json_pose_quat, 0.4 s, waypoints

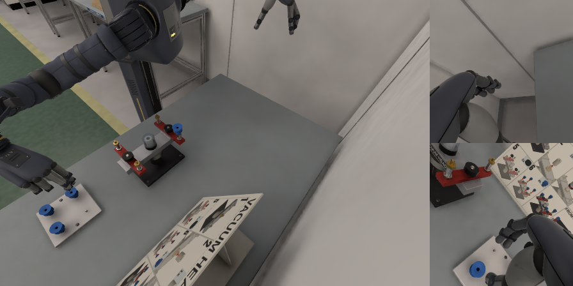R 44 -686 108, 1 0 -100, 100 -9 1, 47, tips 15 16 124, 24 78 125, 6 78 125, -10 40 66, -21 39 60. L 523 -84 313, 0 0 -100, -100 0 0, 96, tips 15 12 123, 21 -106 124, 4 -106 125, -13 -107 122, -28 -104 102. Base. Camera 487 -830 587, -12 61 -78, 97 23 3
{"right": {"position": [0.044, -0.686, 0.108], "rotation": [0.004, 0.740, 0.673, 0.002], "gripper": 0.047, "thumb": [0.015, 0.016, 0.124], "index": [0.024, 0.078, 0.125], "middle": [0.006, 0.078, 0.125], "ring": [-0.010, 0.040, 0.066], "little": [-0.021, 0.039, 0.060]}, "left": {"position": [0.523, -0.084, 0.313], "rotation": [0.000, -0.707, 0.707, 0.000], "gripper": 0.096, "thumb": [0.015, 0.012, 0.123], "index": [0.021, -0.106, 0.124], "middle": [0.004, -0.106, 0.125], "ring": [-0.013, -0.107, 0.122], "little": [-0.028, -0.104, 0.102]}, "base": [0.000, 0.000, 0.000]}

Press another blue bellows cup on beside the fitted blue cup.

{"right": {"position": [0.034, -0.688, 0.043], "rotation": [0.001, 0.745, 0.667, 0.000], "thumb": [0.015, 0.015, 0.124], "index": [0.023, 0.078, 0.125]}}
